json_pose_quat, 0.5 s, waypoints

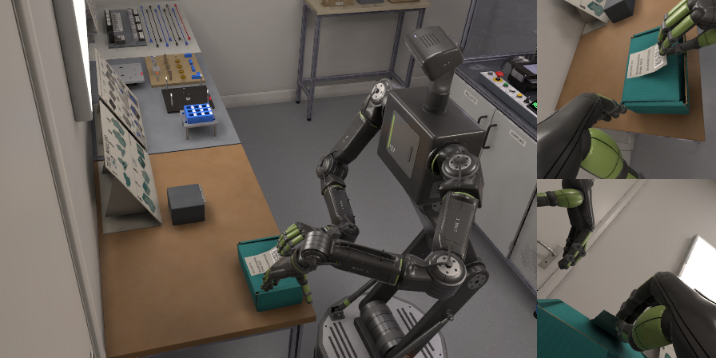R 481 92 110, 90 10 -43, 42 6 90, 0, tips 15 39 123, 20 50 124, 5 49 125, -12 50 121, -28 49 110. L 521 272 149, -9 14 -99, -57 81 16, 96, tips 15 12 123, 21 -104 125, 4 -106 125, -12 -107 122, -28 -104 102. Base. Camera 908 1225 1278, -25 -76 -60, -96 28 4
{"right": {"position": [0.481, 0.092, 0.110], "rotation": [0.361, 0.561, 0.632, 0.395], "gripper": 0.000, "thumb": [0.015, 0.039, 0.123], "index": [0.020, 0.050, 0.124], "middle": [0.005, 0.049, 0.125], "ring": [-0.012, 0.050, 0.121], "little": [-0.028, 0.049, 0.110]}, "left": {"position": [0.521, 0.272, 0.149], "rotation": [0.024, 0.301, -0.950, -0.079], "gripper": 0.096, "thumb": [0.015, 0.012, 0.123], "index": [0.021, -0.104, 0.125], "middle": [0.004, -0.106, 0.125], "ring": [-0.012, -0.107, 0.122], "little": [-0.028, -0.104, 0.102]}, "base": [0.000, 0.000, 0.000]}

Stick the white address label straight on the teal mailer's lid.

{"right": {"position": [0.478, 0.093, 0.100], "thumb": [0.015, 0.048, 0.120], "index": [0.020, 0.044, 0.121], "middle": [0.005, 0.045, 0.122], "ring": [-0.013, 0.050, 0.121]}, "left": {"thumb": [0.014, 0.012, 0.123], "index": [0.021, -0.105, 0.125], "middle": [0.004, -0.106, 0.126], "little": [-0.028, -0.105, 0.102]}}
